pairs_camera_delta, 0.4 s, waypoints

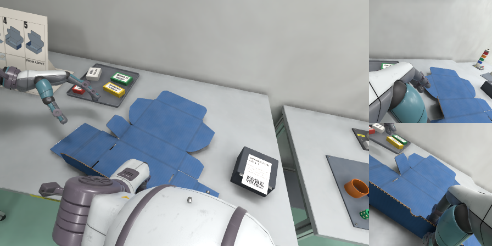R -143 191 538, -12 66 74, 41 -65 64, 2, tips 21 40 153, 31 62 155, 6 62 153. L -338 -54 627, 61 74 28, -48 63 -61, 108, tips 21 5 153, 30 -123 155, 6 -122 154. Base. Camera 599, 13 -66 -74

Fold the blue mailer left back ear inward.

R: position x=-2 y=-29 z=-33 rotation rx=+0.0 ry=-1.9 rz=-1.9 grip=+13 thumb thumb_x=+1 thumb_y=-4 thumb_z=+0 index index_x=+0 index_y=+11 index_z=+0 middle middle_x=+0 middle_y=+11 middle_z=+1 | L: position x=+4 y=-7 z=+7 rotation rx=+6.7 ry=+8.7 rz=+6.8 grip=-8 thumb thumb_x=+0 thumb_y=-3 thumb_z=+0 index index_x=+0 index_y=+3 index_z=-1 middle middle_x=+0 middle_y=+6 middle_z=+0 | base forward=+0 left=+0 turn_left=+0.0
